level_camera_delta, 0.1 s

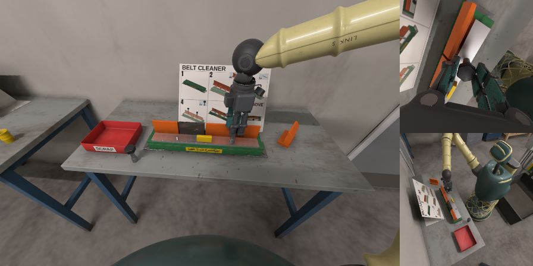R 127 341 415, 0 100 0, 11 0 -99, 37. Camera 1285, 0 67 75, 100 0 0

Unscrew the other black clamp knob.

R500498499500459500491
